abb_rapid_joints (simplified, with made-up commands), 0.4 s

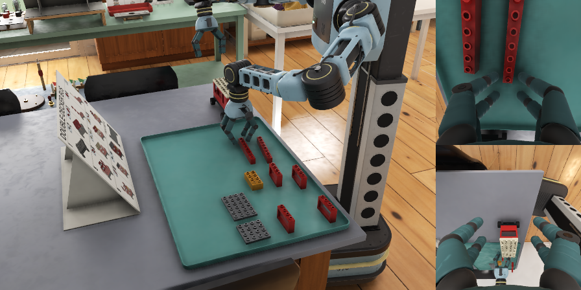R joints 59 57 -52 98 -86 95 23, 471 -240 918, -8 33 -94, -97 -22 1, 80, tips 19 -48 131, 19 48 131, -19 48 131, -19 -48 131. L joints 62 53 -82 112 -111 82 74, 417 195 786, 0 0 -100, 97 26 0, 30, tips 19 23 131, 19 -23 131, -19 -23 131, -19 23 131. Torso joints 652. Base. Camera 574 1417 1510, -6 -85 -52, -100 9 -3
T_ROB_R: MoveAbsJ [58.8,57.4,-52.4,97.8,-86.1,94.9,23.3], v10, fine, tool0;
T_ROB_R: g_MoveTo 79.6;
T_ROB_R: Set_thumb [18.6,-48.2,131.1];
T_ROB_R: Set_index [18.6,47.6,130.9];
T_ROB_R: Set_middle [-18.6,47.9,131.0];
T_ROB_R: Set_ring [-18.6,-47.7,131.2];
T_ROB_L: MoveAbsJ [61.7,53.4,-81.9,112.0,-111.1,82.4,73.6], v10, fine, tool0;
T_ROB_L: g_MoveTo 29.6;
T_ROB_L: Set_thumb [18.6,22.9,130.8];
T_ROB_L: Set_index [18.6,-22.9,131.3];
T_ROB_L: Set_middle [-18.6,-22.7,130.9];
T_ROB_L: Set_ring [-18.6,22.9,131.1];
Set_torso [652.4];
Set_base [0.0,0.0,0.0];

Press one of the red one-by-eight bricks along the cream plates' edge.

T_ROB_R: g_MoveTo 79.8;
T_ROB_R: Set_thumb [18.6,-48.5,131.0];
T_ROB_R: Set_index [18.6,47.8,131.1];
T_ROB_R: Set_middle [-18.6,48.0,130.8];
T_ROB_R: Set_ring [-18.6,-47.4,131.0];
T_ROB_L: MoveAbsJ [61.1,59.8,-81.8,115.1,-110.6,80.1,65.5], v80, fine, tool0;
T_ROB_L: g_MoveTo 29.8;
T_ROB_L: Set_thumb [18.6,22.8,130.9];
T_ROB_L: Set_index [18.6,-22.8,131.3];
T_ROB_L: Set_middle [-18.6,-22.6,130.8];
T_ROB_L: Set_ring [-18.6,22.2,131.0];
Set_base [-0.1,0.1,0.0];
